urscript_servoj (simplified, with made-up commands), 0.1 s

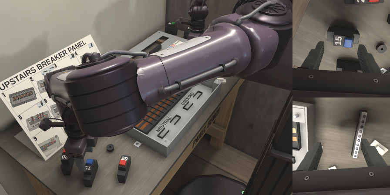R joints 88 81 -119 114 -62 -12 117, 342 -371 922, 0 0 -100, 5 -100 0, 70. L joints 94 62 -123 98 -61 -2 -37, 443 352 929, 0 0 -100, 32 -95 0, 60. Torso joints 852. Base. Camera 66 693 1572, 34 -68 -65, -90 -44 -1
right: servoj([1.5395, 1.4132, -2.0729, 1.9906, -1.0768, -0.2129, 2.0414])
right: rq_move(93)
left: servoj([1.6472, 1.0852, -2.1461, 1.7044, -1.0565, -0.0328, -0.6457])
left: rq_move(116)
set_torso([0.852])
set_base([0.000, 0.000, 0.0000])

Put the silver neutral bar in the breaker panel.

right: servoj([1.4823, 1.4619, -2.0909, 1.9264, -0.9940, -0.2082, 2.0524])
right: rq_move(181)
left: servoj([1.6463, 1.0834, -2.1461, 1.7021, -1.0562, -0.0318, -0.6461])
set_base([0.000, 0.000, 0.0002])
